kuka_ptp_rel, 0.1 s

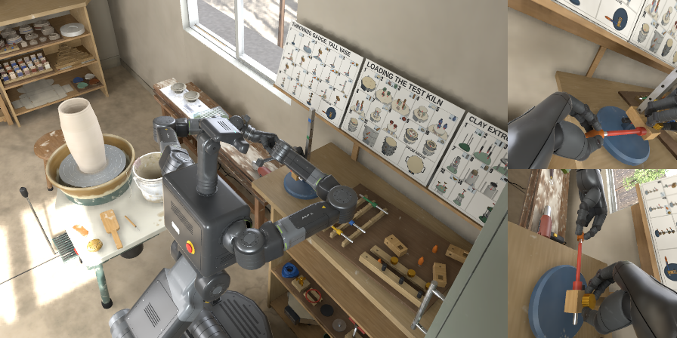R joints 102 12 -86 106 54 -79 34, 487 75 113, 37 -26 -89, 59 81 0, 17, tips 15 32 124, 24 65 125, 7 64 124, -10 43 56, -22 42 51. L joints 62 73 -64 101 136 -33 9, 506 227 80, -9 -88 -46, -99 10 0, 6, tips 16 -36 124, 23 -56 125, 6 -59 125, -10 -43 56, -22 -42 51. Torso joints 219. Base. Camera -438 -893 1315, 44 60 -67, 81 -59 0

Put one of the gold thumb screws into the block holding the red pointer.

R: PTP_REL {A1 -0.15, A2 0.54, A3 0.16, A4 0.12, A5 0.41, A6 1.14, A7 -1.60}
R: GRIP(2.2)
R: SET_thumb({thumb_x -0.4, thumb_y -11.0, thumb_z 5.8})
R: SET_index({index_x 0.6, index_y 4.6, index_z 1.8})
R: SET_middle({middle_x -0.6, middle_y 4.6, middle_z 2.6})
L: PTP_REL {A1 0.32, A2 0.41, A3 -0.33, A4 0.76, A5 -0.89, A6 0.82, A7 0.88}
L: GRIP(0.0)
L: SET_thumb({thumb_x -0.3, thumb_y 3.0, thumb_z 2.0})
L: SET_index({index_x 0.3, index_y -1.5, index_z 0.5})
L: SET_middle({middle_x 0.3, middle_y -1.4, middle_z 0.5})
